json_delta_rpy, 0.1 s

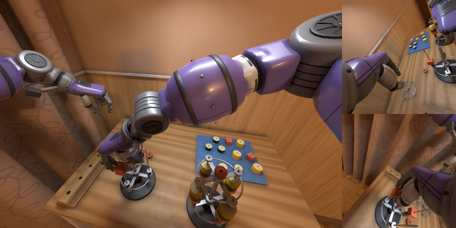R 330 149 194, -1 2 -100, 20 98 1, 23, tips 15 27 124, 23 66 125, 6 66 125, -10 43 56. L 524 261 261, 13 -10 -99, -36 92 -14, 10, tips 15 -29 124, 15 -65 125, 7 -43 74, -10 -40 66. Base. Camera 116 0 532, 82 0 -57, 0 -100 0

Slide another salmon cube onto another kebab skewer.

{"right": {"position": {"x": -0.1, "y": 0.0, "z": -2.4}, "grip": 0.09}}
